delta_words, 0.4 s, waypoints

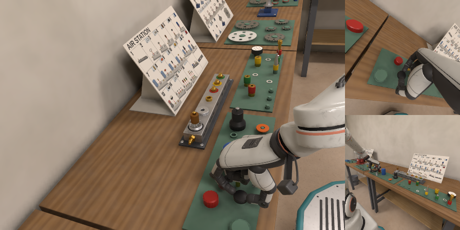R 89 576 438, 0 100 0, -80 0 60, 14, tips 24 42 154, 25 90 156, 9 64 90, -14 60 80, -31 59 72. Base. Camera 598, -8 58 81, 99 13 0

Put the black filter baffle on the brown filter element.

R left 2 up 46 away 6 tipaway 0 close 14t501509497i501492497m500500500r500500500l501500500 B500500500
